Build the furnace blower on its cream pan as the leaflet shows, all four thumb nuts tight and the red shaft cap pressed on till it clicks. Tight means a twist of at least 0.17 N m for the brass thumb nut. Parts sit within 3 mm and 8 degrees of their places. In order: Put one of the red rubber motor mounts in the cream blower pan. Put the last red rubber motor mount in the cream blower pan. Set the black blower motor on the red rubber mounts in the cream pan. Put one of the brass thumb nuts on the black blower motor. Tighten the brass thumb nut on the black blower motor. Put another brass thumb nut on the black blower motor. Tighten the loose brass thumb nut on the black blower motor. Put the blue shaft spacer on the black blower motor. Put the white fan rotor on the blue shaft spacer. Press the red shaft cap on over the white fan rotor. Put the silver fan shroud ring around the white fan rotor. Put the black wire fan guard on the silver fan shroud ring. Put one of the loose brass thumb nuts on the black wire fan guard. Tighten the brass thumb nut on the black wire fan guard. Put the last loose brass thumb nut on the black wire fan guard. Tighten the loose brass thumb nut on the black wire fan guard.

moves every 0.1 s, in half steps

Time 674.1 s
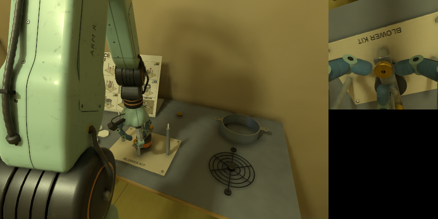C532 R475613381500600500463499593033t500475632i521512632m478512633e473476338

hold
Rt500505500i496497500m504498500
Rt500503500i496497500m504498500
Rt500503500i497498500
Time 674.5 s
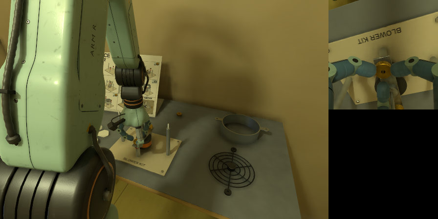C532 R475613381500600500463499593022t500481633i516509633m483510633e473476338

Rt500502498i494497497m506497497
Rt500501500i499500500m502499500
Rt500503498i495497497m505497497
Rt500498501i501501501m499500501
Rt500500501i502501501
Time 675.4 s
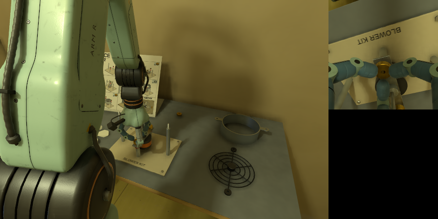C532 R475614381500600501469499595017t500484632i515508632m486508632e473476339

R500510500499578498500
R500508500500604500500
R500508500500616500500t500498502i500500502
R500508500500618500500
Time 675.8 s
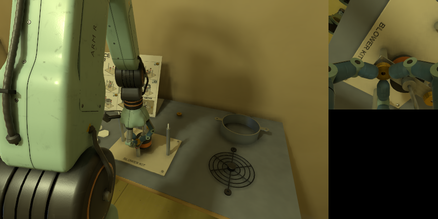C532 R475614381500600500539500592017t500484631i515508631m485509633e473476339

R500506500500618500500t500498503i500500503
R500506500499608498500
R500500500499550498500t500499501i500500501m502498499
R498496501500482500500t500502500i497499499m505497497
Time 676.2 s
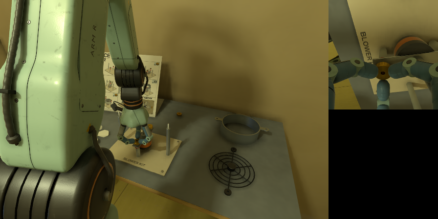C532 R475614381500600500588499548017t500484632i514508632m485508633e473476339

R500496500500426500500t500503499i497498498m506497497
R500496500500396500500t500499501i501501501m500501500
R500498500501384502500t500498501
R500500500501380502500m496502502
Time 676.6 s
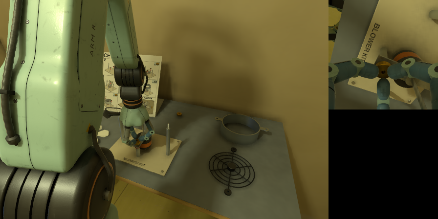C532 R475613381500600501537499593015t500484632i514508632m487508632e473475338

R500500500500382500500
R500502500500396500500
R501508502500454500500
R501512502500520500500
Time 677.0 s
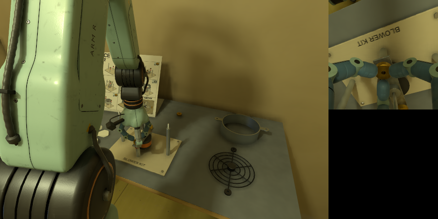C532 R475614381500600501471499596018t500483632i515509632m485508633e473476339

R500510500500572500500
R500508500499606498500i500500501
R500508500499620498500
R501508502500622500500i500500502
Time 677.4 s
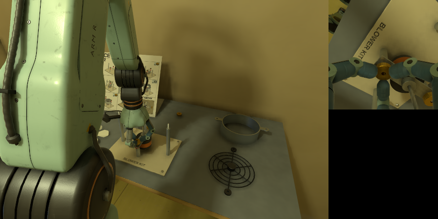C532 R475614381500600500539499592018t500483632i515509631m485509633e473476339

R501508502500620500500t500500502
R501506502499608498500
R501500502499550498500i501500503
R501496502500482500500
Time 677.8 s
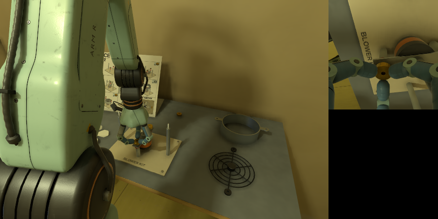C532 R475614381500600500587500549018t500483633i514509632m485509633e472476339

R500496500501428502500
R500498500500396500500
R500500500500384500500i500500499
R500500500500382500500t500500499
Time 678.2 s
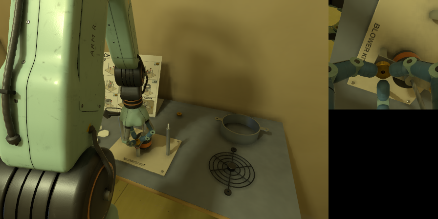C532 R475613381500600500536500593018t500483633i515509634m485509633e472476338

R500500500501382502500
R500500500501394502500
R500506500500452500500
R500512500499520498500
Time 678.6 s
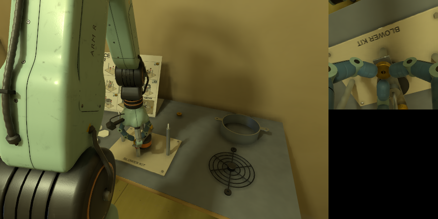C532 R475614381500600500471499596018t500483632i515508632m485509633e473476339

R500510500499574498500
R500508500500604500500
R500508500500618500500
R500508500499620498500
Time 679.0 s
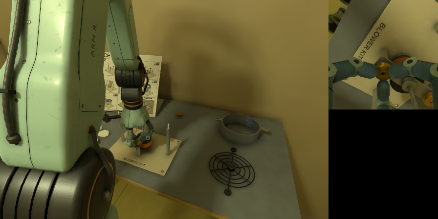C532 R475614381500600501538500593019t500483632i515509631m485509633e473476339

R501508502499622498500t500501502i500500502
R501506502500608500500
R501500502500548500500
R501496502500482500500i500500502
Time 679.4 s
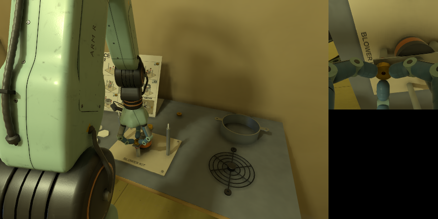C532 R475614381500600500587500549018t500483633i515509632m485509633e473476339

R501496502500428500500i500500502
R502498499500398500500i499500500
R500500500500384500500i500500499
R500500500501382502500t500499499
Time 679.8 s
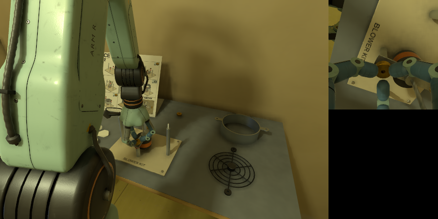C532 R475613381500600500536500593018t500484633i514509633m485509633e472476338

R500500500501384502500
R500500500500390500500
R500500500500430500500
hold
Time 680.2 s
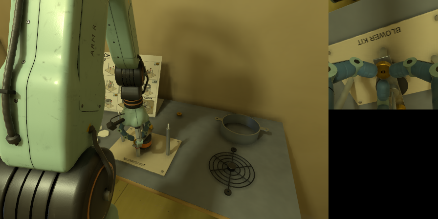C532 R475613381500600500464500593019t500483633i515509633m485509633e473476338

hold
hold
R500508500500522500500
R500514500500546500500
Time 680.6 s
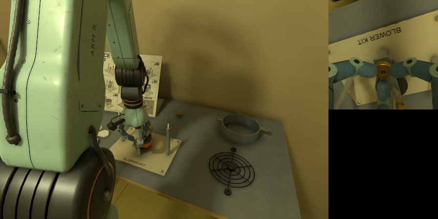C532 R475614381500600500469500595019t500483632i515509632m485509633e473476339

R500510500499578498500
R500506500499606498500
R500506500500616500500t500501500i500501503
R500506500500620500500
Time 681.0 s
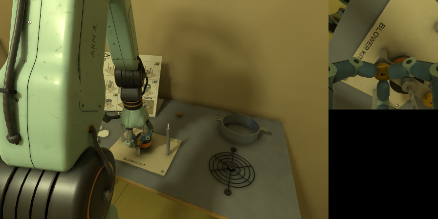C532 R475615381500600501538499592018t500482633i514508630m485509633e473476339

R502506499500620500500i501502504
R500504500499610498500
R500498500498550501500
R502494499498480501500i501502505
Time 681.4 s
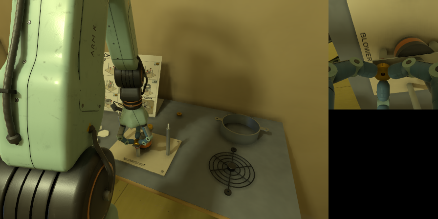C532 R475614381500600500588500548018t500483633i514508632m485509633e473476339

R502494499500428500500t500501500i502503504
R500498500500396500500
R500500500501384502500i502501501
R500500500501382502500i500499498
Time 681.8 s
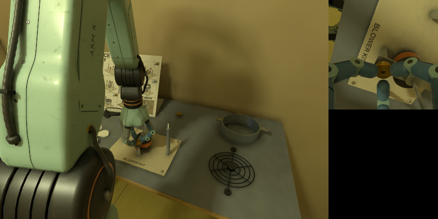C532 R475613381500600500537500593019t500484633i515510635m485509633e473476338

R500500500500380500500t500499500
R500502500500392500500
R500508500500452500500i500499499
R500512500500520500500
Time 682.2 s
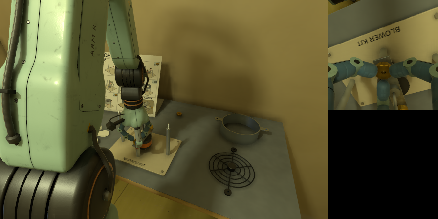C532 R475614381500600500471500596019t500483633i515509632m485509633e473476339

R500510500500574500500
R500508500500606500500t500501500
R500506500499618498500
R500506500497622499500i500502503
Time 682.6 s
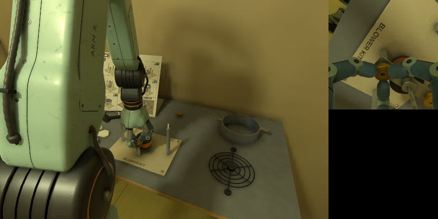C532 R475615381500600501538499593018t500482633i515507631m485509633e473476339

R502506499500622500500
R502504499500608500500i500502504
R502500499500550500500i500503504
R502494499500482500500i501503504
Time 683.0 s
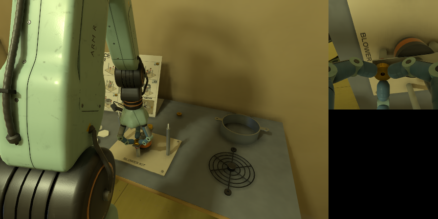C532 R475614381500600501587500549018t500482633i514507632m485509633e473476339

R500494500500428500500t500502499
R500498500500396500500
R500500500500386500500t500500499i500500499
R500500500500382500500t500499500i500499498
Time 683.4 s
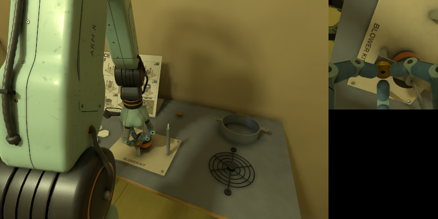C532 R475614381500600501537499593018t500484632i515510634m485509633e473476338

R500500500500382500500
R500502500498392501500i500499499
R500508500498452501500
R500512500500520500500
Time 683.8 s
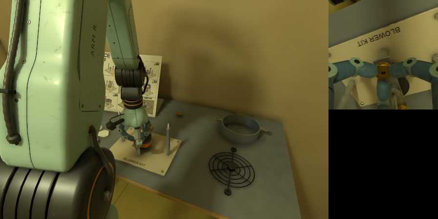C532 R475614381500600500471500596018t500483632i515509632m485509633e473476339

R500510500500574500500
R500508500499606498500
R500508500499616498500t500499502
R500508500500620500500i499500502
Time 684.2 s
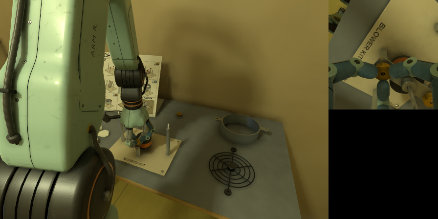C532 R475614381500600500538500592018t500483631i515508631m485509633e473476339

R502506499500622500500t500499503
R500506500499608498500
R500500500499550498500
R500496500500482500500i500500503
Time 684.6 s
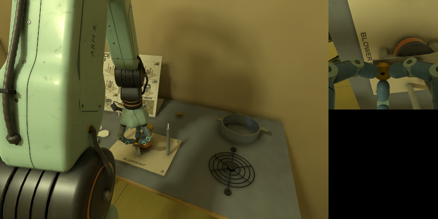C532 R475614381500600500587500548018t500484632i515508633m485509633e473476339

R500496500500428500500t500498502
R500498500500396500500i500500499
R500500500501384502500t500500499
R500500500501384502500
